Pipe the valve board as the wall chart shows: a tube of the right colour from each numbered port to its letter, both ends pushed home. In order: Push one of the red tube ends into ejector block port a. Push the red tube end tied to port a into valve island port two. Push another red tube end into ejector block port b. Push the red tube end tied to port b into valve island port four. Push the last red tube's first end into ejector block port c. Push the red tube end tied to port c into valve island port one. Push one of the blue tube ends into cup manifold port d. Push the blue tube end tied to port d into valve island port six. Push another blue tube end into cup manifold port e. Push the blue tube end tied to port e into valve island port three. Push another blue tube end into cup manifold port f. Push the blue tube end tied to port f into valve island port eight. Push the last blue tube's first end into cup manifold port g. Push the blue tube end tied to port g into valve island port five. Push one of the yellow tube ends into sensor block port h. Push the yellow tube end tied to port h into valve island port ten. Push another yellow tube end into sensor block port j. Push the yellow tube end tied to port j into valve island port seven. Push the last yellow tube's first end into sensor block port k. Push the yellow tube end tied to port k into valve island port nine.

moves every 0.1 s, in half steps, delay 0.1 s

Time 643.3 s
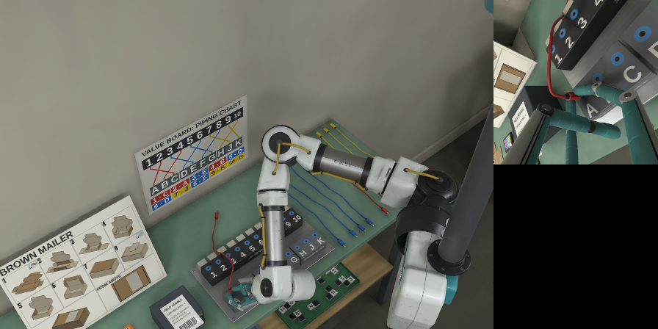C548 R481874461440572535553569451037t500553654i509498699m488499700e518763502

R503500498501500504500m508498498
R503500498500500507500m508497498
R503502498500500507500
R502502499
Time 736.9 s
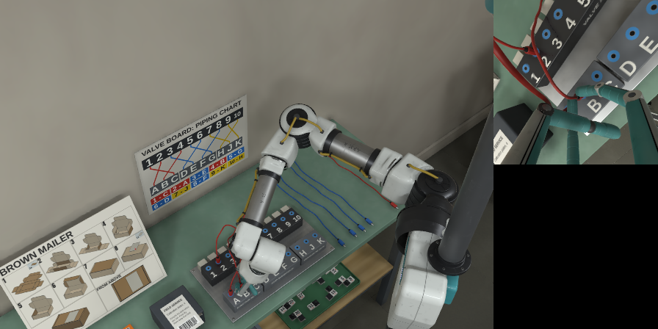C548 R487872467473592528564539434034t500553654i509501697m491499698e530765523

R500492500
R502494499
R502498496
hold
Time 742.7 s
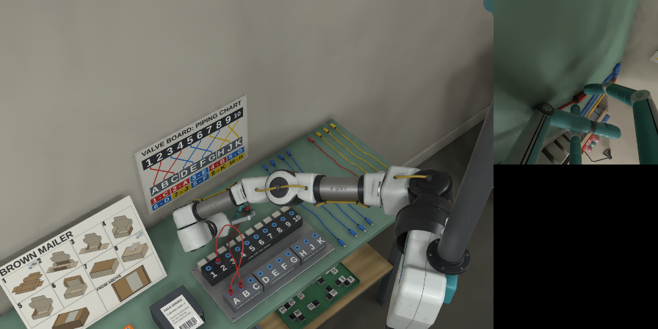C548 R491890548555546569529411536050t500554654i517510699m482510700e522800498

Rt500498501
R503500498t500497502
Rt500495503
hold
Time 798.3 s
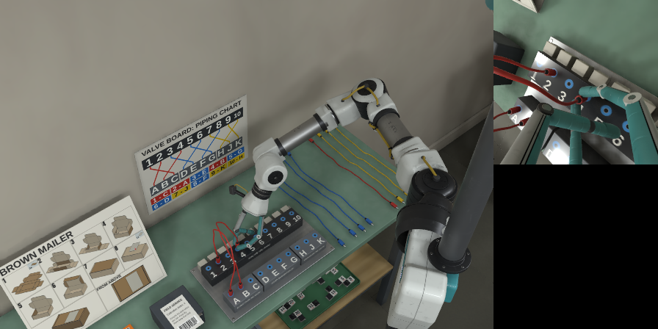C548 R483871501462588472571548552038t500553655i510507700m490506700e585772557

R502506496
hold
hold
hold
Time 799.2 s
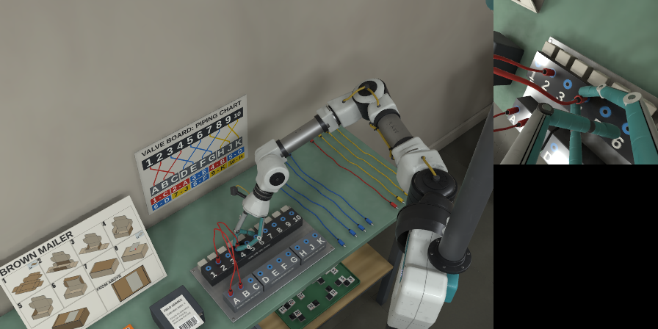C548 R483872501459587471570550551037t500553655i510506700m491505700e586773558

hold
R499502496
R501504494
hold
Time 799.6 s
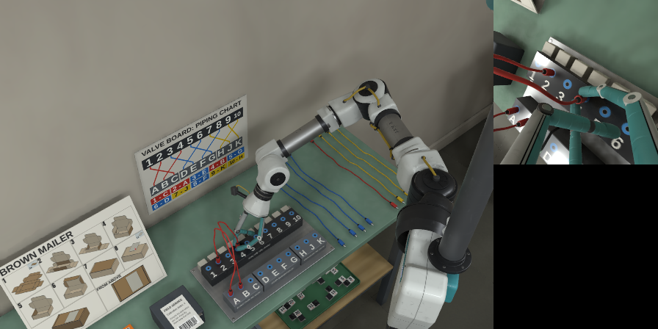C548 R483872501459587471570550551037t500553655i510506700m491505700e586773558

hold
hold
R502504496
hold
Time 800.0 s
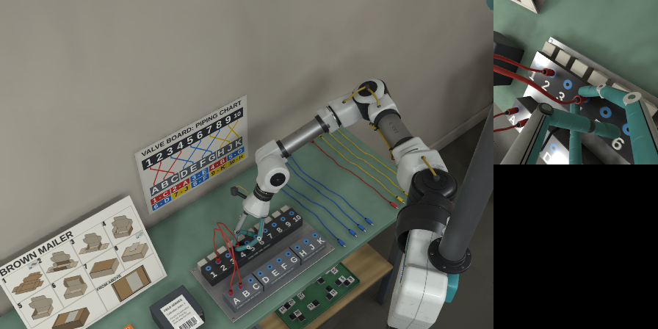C548 R483872501459587471570550551037t500553655i510505700m491505700e585773558

hold
R502506496
hold
R503506498
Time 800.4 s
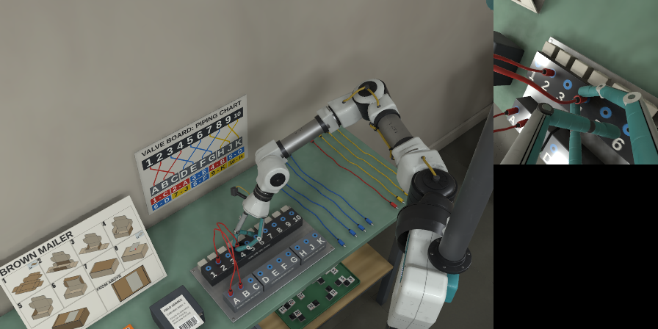C548 R483873500459587471570550551037t500553655i510505700m491504700e585773557

hold
hold
hold
hold
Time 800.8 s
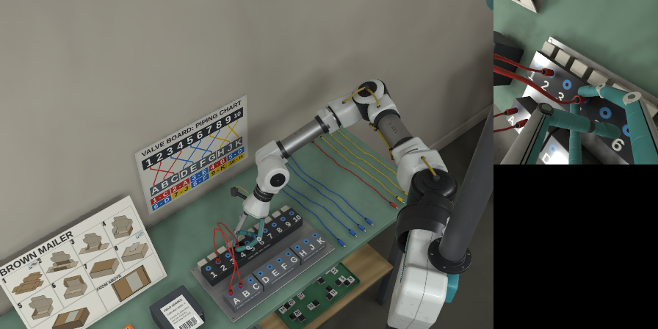C548 R483873501459587471570550551036t500553655i510505700m491504699e585774557

R503504498
R505506497
hold
hold
hold
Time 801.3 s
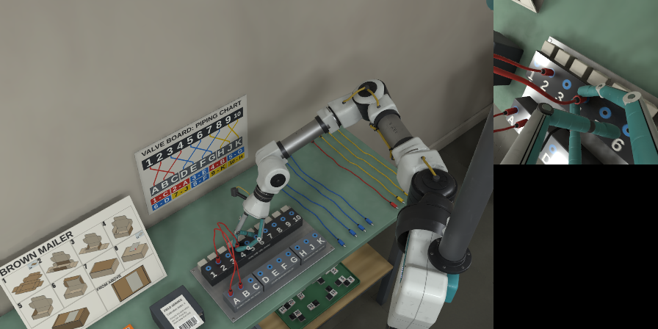C548 R483873500459587471570550551036t500553655i510504700m491504699e585774558

hold
hold
R503498498i494501498m506501498
R503496498m506502499
Ri494502499
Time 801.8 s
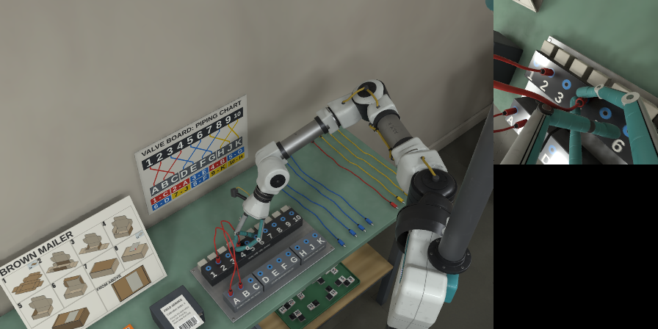C548 R483874500459587471570550551033t500553655i508503699m494503699e585774557

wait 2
Ri502501499m498501499
hold
Ri502501499m497501499
Ri502502499m498502499
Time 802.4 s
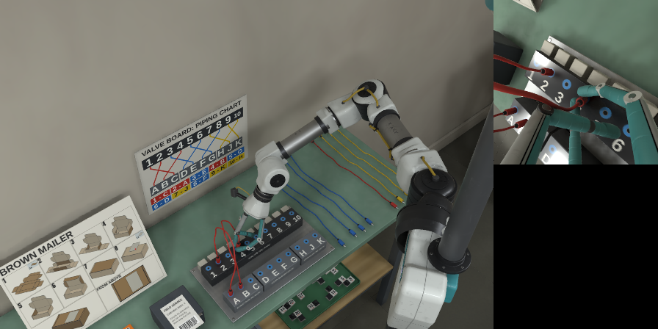C548 R483874500459587471570550551036t500553655i511504699m491503698e585774557

Ri502504500m498503500
Ri502505500m498505500
Ri503506501m496504501
Ri503504501
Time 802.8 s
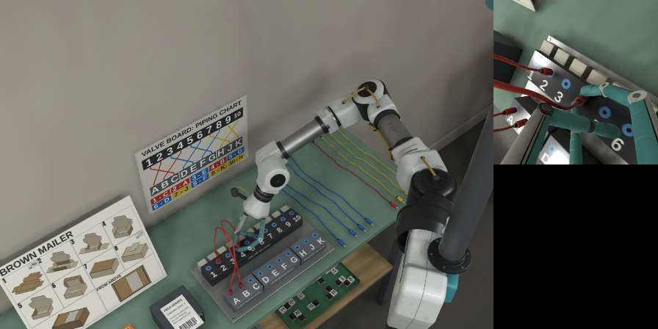C548 R483874500460587471570550551042t500553655i513508699m489507698e585774558

Ri501500501m498500501
Rm499500501
hold
Rm499500500
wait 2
R501490497502500496500
R502482499506500491500
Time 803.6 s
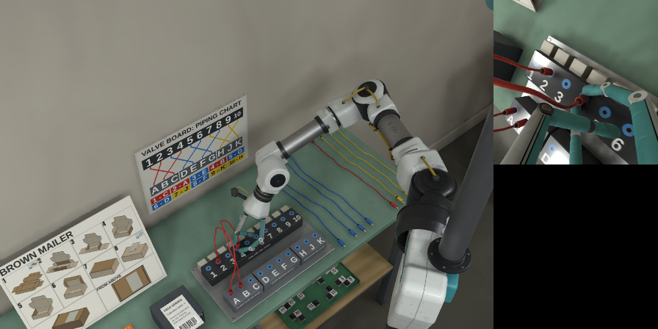C548 R483874500460587471570550551045t500553655i515509700m485509699e585774557

R502474499507500488500
R503474501508500487500
R503476501507500488500
R503478501508500490500
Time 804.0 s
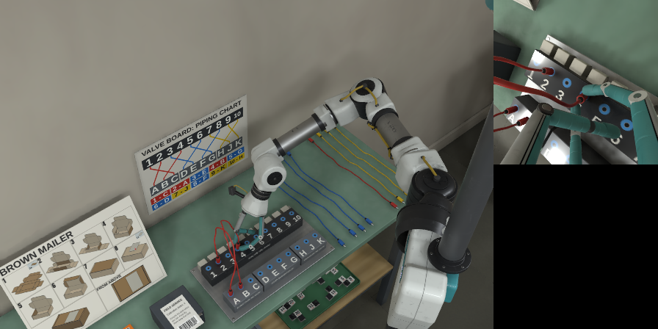C548 R484871501464590474573544553045t500553655i515509700m485509699e583771557

hold
hold
hold
hold
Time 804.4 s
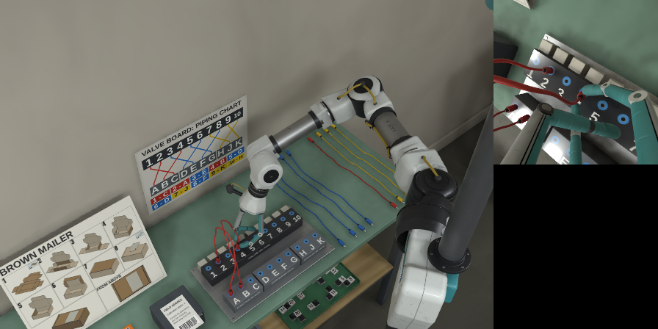C548 R484868501468592477574539554045t500553655i515509700m485509699e581769557

hold
R503496498
hold
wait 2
R501498497
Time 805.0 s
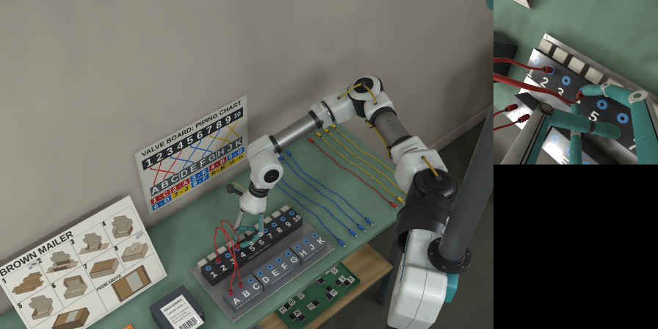C548 R485868502468592477574539554045t500553655i515509700m485509699e581769557

hold
hold
Ri493495500m507496500
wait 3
Ri498500499
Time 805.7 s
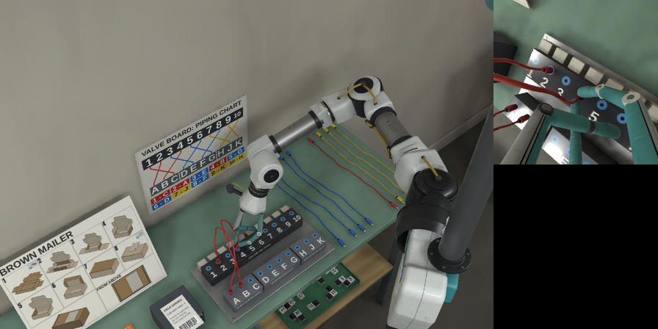C548 R485868502468592477574539554036t500553655i509504700m491505699e581769557

Ri497500499m502499500
Ri496500499m503499500
Ri495500499m504499500
Ri494500499m505499500
Ri494500499m506499499
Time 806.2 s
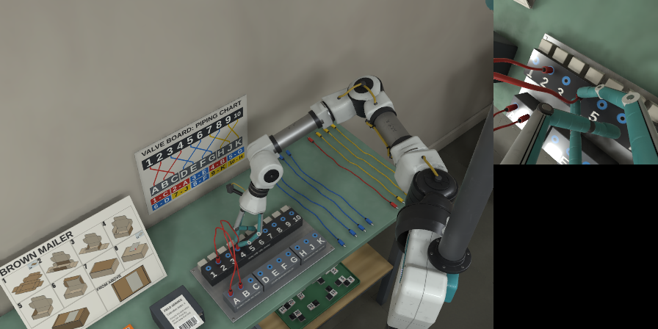C548 R485868502468592477574539554035t500553655i508504700m491504700e581769557

Ri493500499m507499498
Ri493500498m508499496
Rm509499495
hold
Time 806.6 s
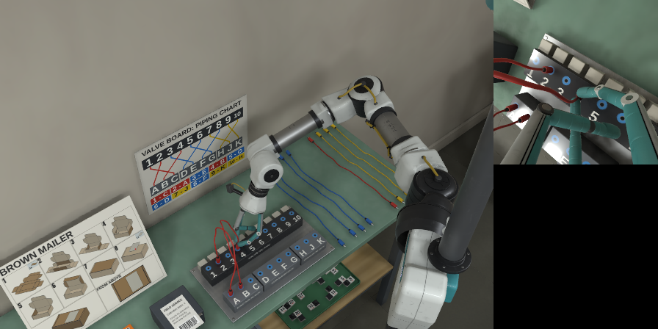C548 R485868502468592477574539554034t500553655i508504700m492504700e581769557

R501502497
R499504496
R498508494
R497508492i500501500m500501501
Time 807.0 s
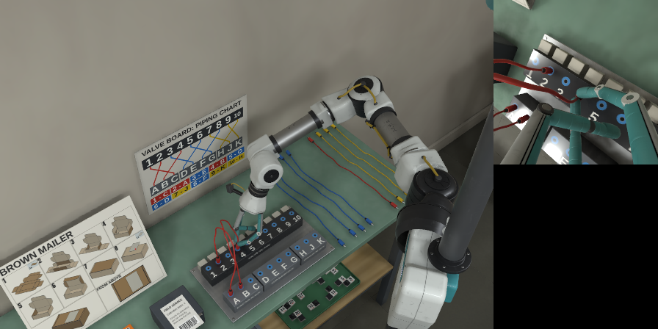C548 R484868502468592477574539554033t500553655i508504699m493504699e581769557

R500510493i500502501m499502503
R501510494i499504501m499504504
R502512496i497506501m498507504
R503512498i495504500m497513505
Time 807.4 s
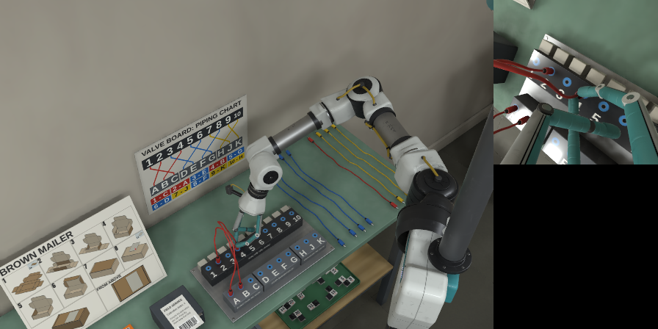C548 R484869501468592477574540554034t500553655i509505700m494500699e580770556

R503514498501500497500i494503499m495517504
R504518499
R504520499
R504522499i500497499m500505500
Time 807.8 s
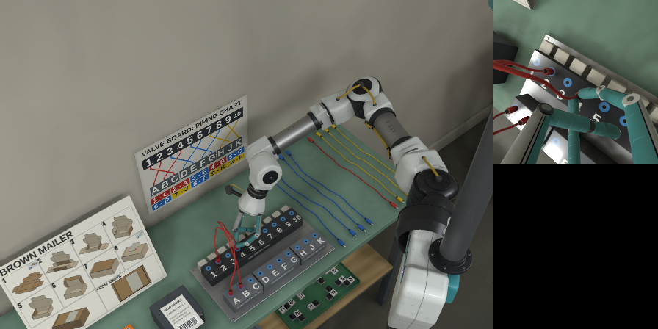C548 R484869501468592477574539554034t500553655i507507700m492501699e580770556

Ri500495499m500509501
R504520499i500494499m500513501
R503516498m499521504
Ri496499500m496523505
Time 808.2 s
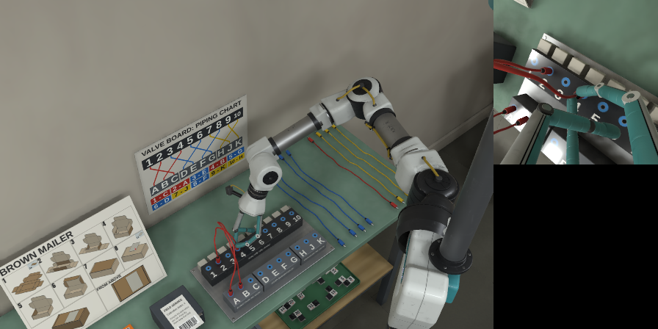C548 R484870501468592477574539554034t500553655i510501699m494498696e580770556

Ri494503501m497522506
hold
hold
R508518502i497504499m499508505
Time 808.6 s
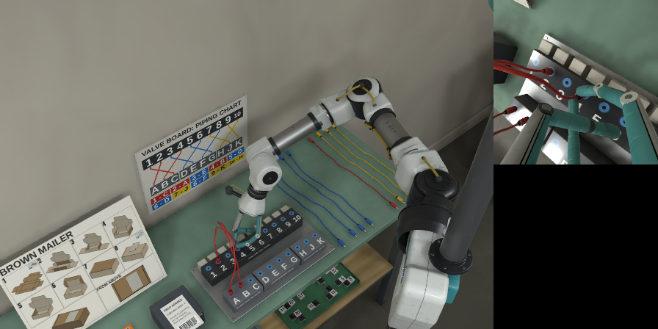C548 R484870501468592477574540554033t500553655i509502701m493500697e580770556

Ri496505497m500511504
R509518503i494507496m502514504
R508518502i492509497m502520505
R506518501i491508499m500521505
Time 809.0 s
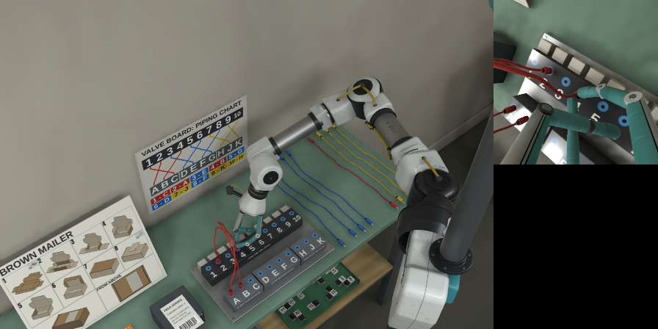C548 R484870501468592477574539554033t500553655i508508698m495499698e580771556

R503518498i492503501m497523505
hold
hold
R503516501
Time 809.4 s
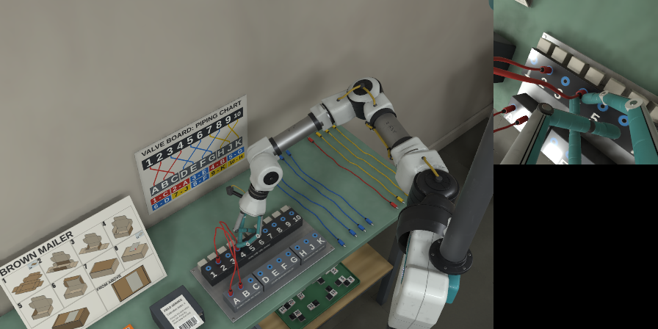C548 R484870501468592477574539554036t500553655i503515700m495501698e580771556

R503516501502500499500
hold
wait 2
R502508499
R501500497
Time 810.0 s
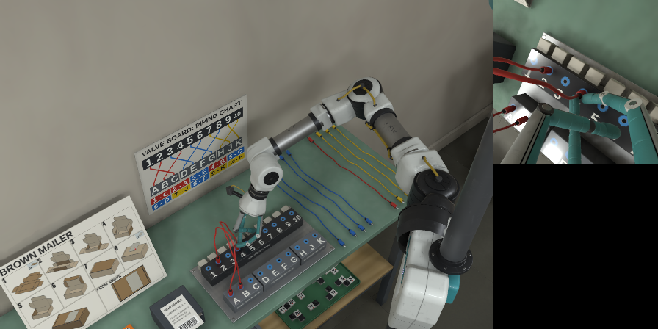C548 R484870501468592477574539554036t500553655i503515700m495501698e580771556

hold
R501502497
hold
hold
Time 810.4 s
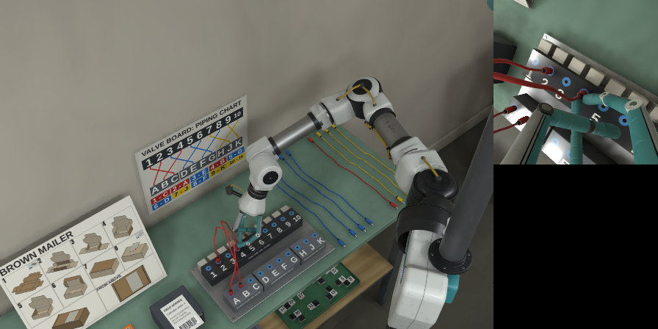C548 R484869501468592477575539554039t500553655i503517700m494505700e580770556

Ri508504500m489506500
Ri513507500m489506499
Rm490505498
Ri507498500m494502499
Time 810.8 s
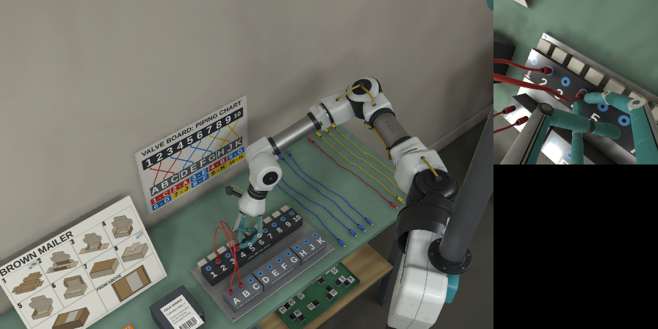C548 R484870501469592477575539554049t500553655i509520700m486511700e580770556

Ri502491500m498500501
Ri501490500
Ri500493500m501498501
Ri501496499
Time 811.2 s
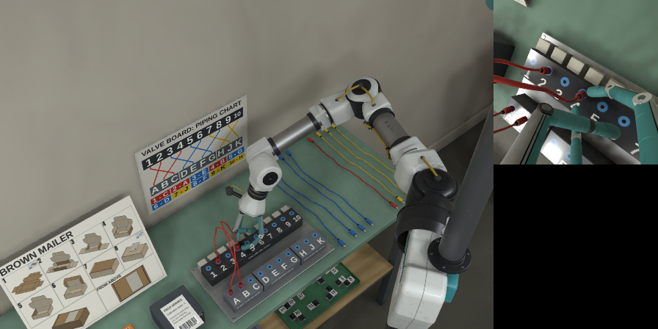C548 R484871501469592477575539554052t500553655i516515700m481512700e580770556

Rm501499500
Ri501499500
Ri500499500
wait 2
R513480506
R528458517
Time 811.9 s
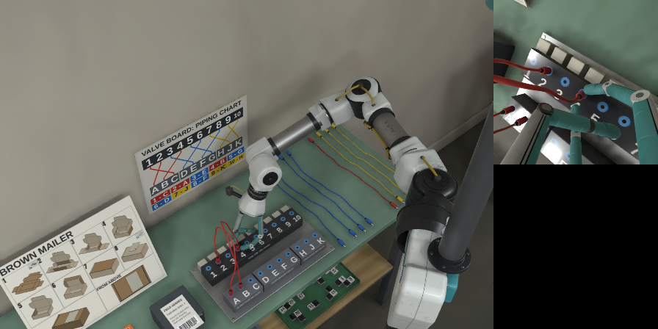C548 R484870501469592477575539554049t500553655i517510699m483510700e580770556

R545428532
R559412542499502498500
R583418548499506491500
R608436551497514481500
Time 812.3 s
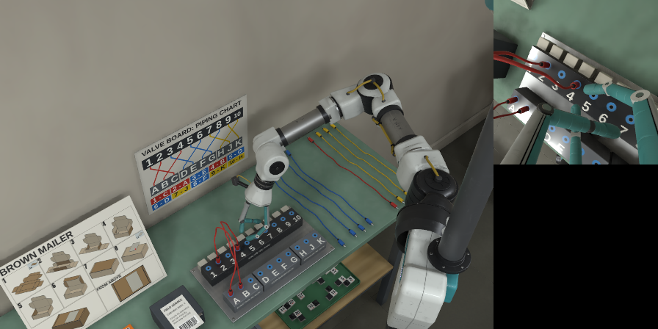C548 R490861506468592477575539554049t500553655i517510699m483510700e590768559

R632464547497524466500
R646484543495534453500
R650498542494542444500
R650506542494546437500e555500500
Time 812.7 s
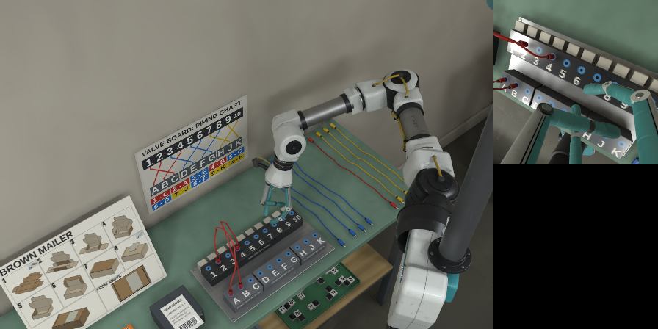C548 R511853515480596479586528544049t500553655i517510699m483510700e607767560

R648508546494550432500
R645510548491552429500
R642514552491552429500
R641518553491552429500
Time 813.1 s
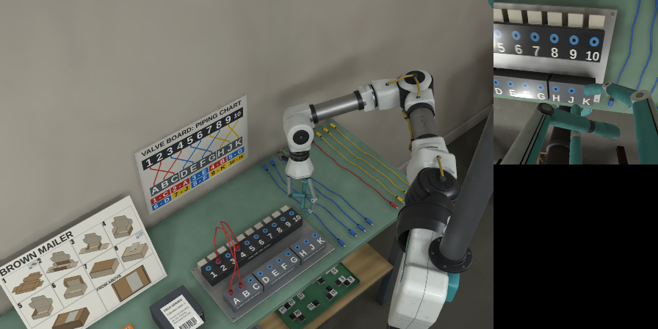C548 R538855522509597476598495517049t500553655i517510699m483510700e616767559

R640520556493552428500
R640522556493552428500
R641526560493552428500
R645530563492550431500
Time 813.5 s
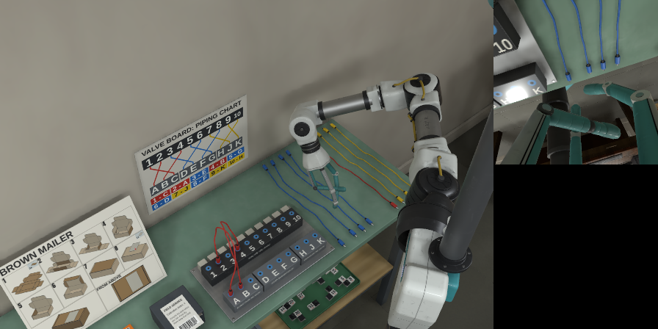C548 R567858532541583461586451485049t500553655i517510699m483510700e623770558

R648536565495548434500
R648540565495546438500
R641546560495540446500
R631550557495532456500
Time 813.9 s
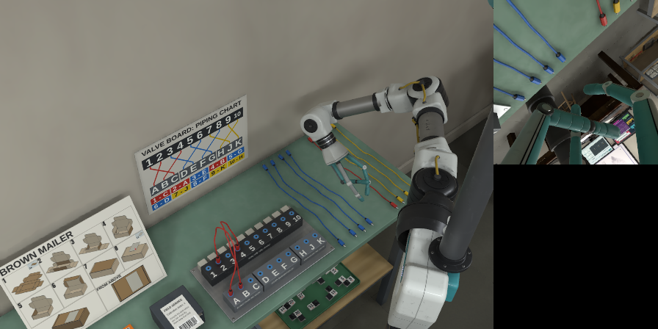C548 R592863543555562444554422467049t500553655i517510699m483510700e626773558

R614556549498522468500
R597560541500514478500
R575562530501508487500e477530501
R557560520
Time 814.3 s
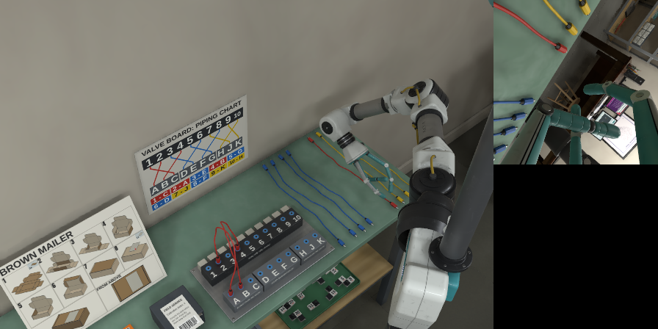C548 R610871550557550435534414464049t500553655i517510699m483510700e624775558

R538552513
R526540507
R514524503
R507512500
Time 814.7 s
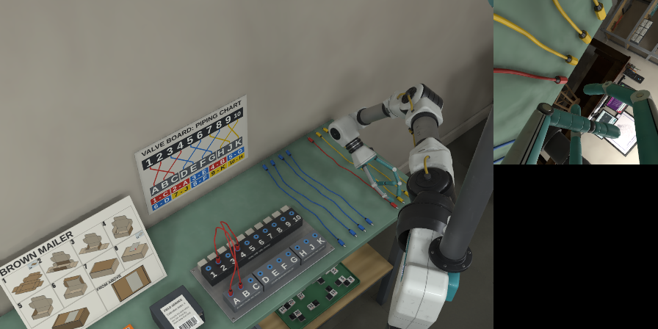C548 R618880553557548433531412463049t500553655i517510699m483510700e621779558

R502502499
hold
hold
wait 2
R501504497500502500500
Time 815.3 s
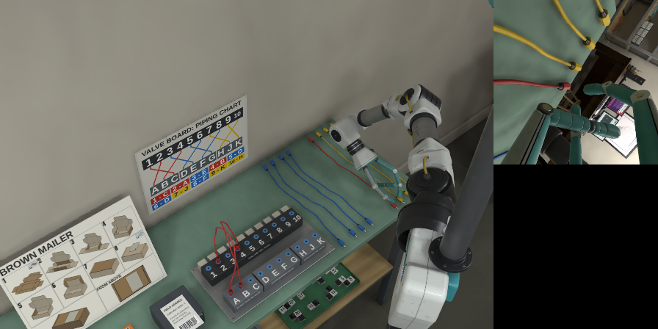C548 R618882554557549434532413463049t500553655i517510699m483510700e621780558

R501512497
R501522497500504500500
R501528497500504500500
R502528499
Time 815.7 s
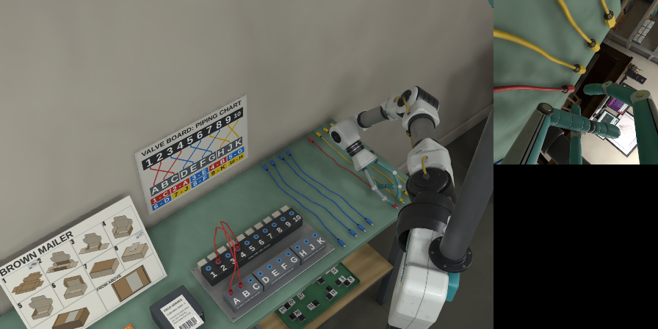C548 R618885554556549433531413463049t500553655i517510699m483510700e619781558

R502524496501502502500
R502518496
R502512496
R501508497
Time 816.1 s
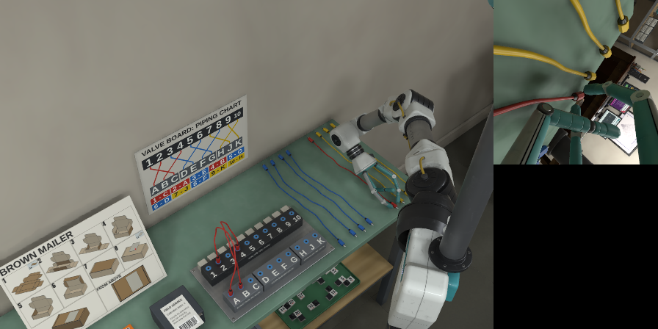C548 R618890554555549432531413462049t500553655i517510699m483510700e616785558

R501502497
hold
hold
Ri496497501m505497501
hold
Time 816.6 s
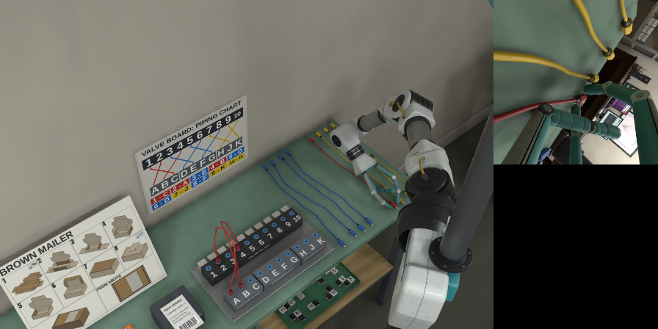C548 R618890554555550433531413461049t500554654i517510699m483510700e616785558

Ri495497500m505497500
Ri493496499m506496499
Ri493496499m508495498
Ri494496499
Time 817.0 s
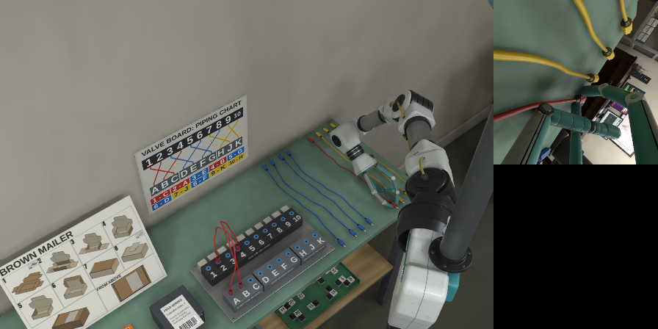C548 R618890554555549432531413462041t500554654i511507700m488507701e616785558

Ri493495499m508494498
Ri492495498m509494497
Ri490494497m509493497
Rm509493496
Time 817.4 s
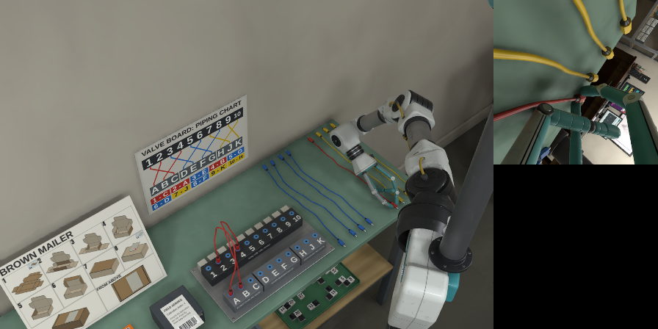C548 R618890554555549432531413462039t500553654i511506701m489506701e616785558

hold
hold
R499476498504500502500
R498448501509500506500
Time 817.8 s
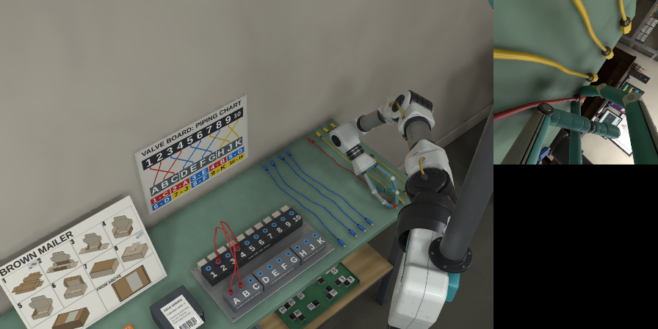C548 R618890554555549432531413462039t500553655i511506701m489506701e616785558

R494408506514506510500i490497497m509497497
R492380510520512513500m509500498
R485356517527522516500
R479344526533532517500
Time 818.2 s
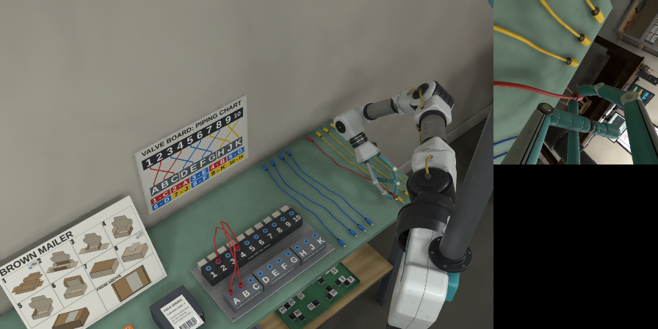C548 R616876556549558435534419453037t500553655i510503701m489502700e628776557

R472336533537542516500
R468336538537550516500
R461340543536556515500e582460453
R456344546533558514500e553446465
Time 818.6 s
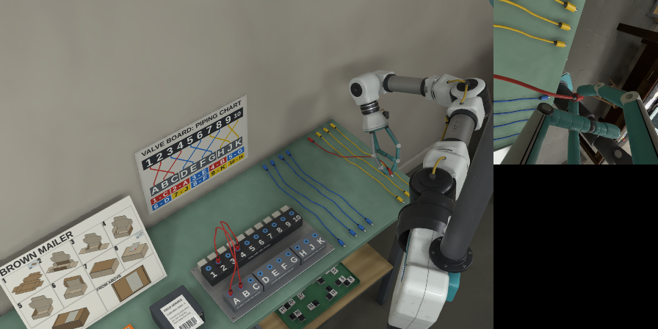C548 R610850562527576441528435429037t500553655i510503701m489502700e652766548

R444352554527562511500e521436481
R432358560520566508500e496450498
R421372569511570505500
R413384575502572503500
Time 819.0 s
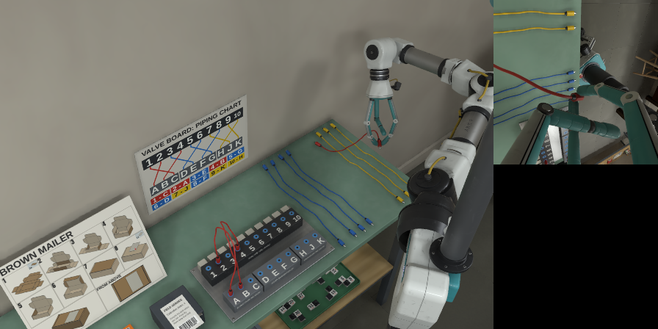C548 R599826572502586449502449414037t500553655i510503701m489502700e659757543

R404396576495570503500
R393406573491568504500
R383416566486564507500
R373424555483560511500
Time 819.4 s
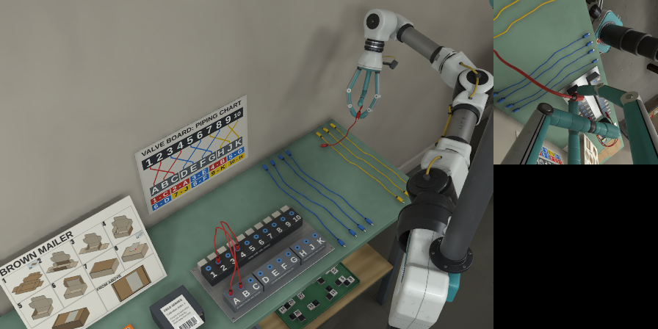C548 R581809586480585451468447421037t500553655i510503701m489502700e651758548

R365434539480552513500
R357442523478544514500
R350454498479534516500
R346464475482528517500
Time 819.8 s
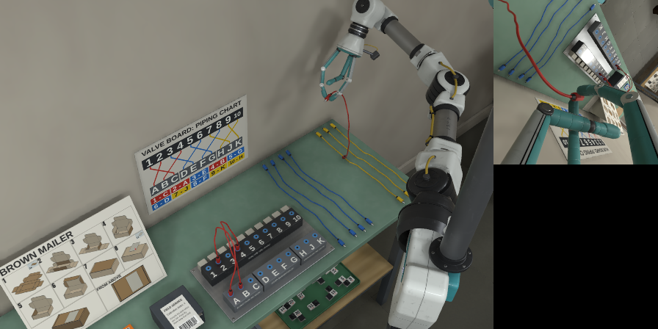C548 R553797593457575450451434443037t500553655i510503701m489502700e633765556

R350472451484522515500
R353478434486518514500
R358484419487512513500
R359488411490510514500
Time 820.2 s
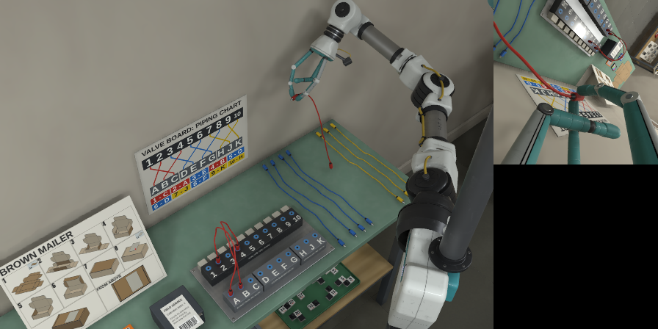C548 R526793584446567449451426454037t500553655i510503701m489502700e626769558

R365492405490508514500
R367494404492506513500
R367498401491506511500e451518509
R367502401492504510500e444520506
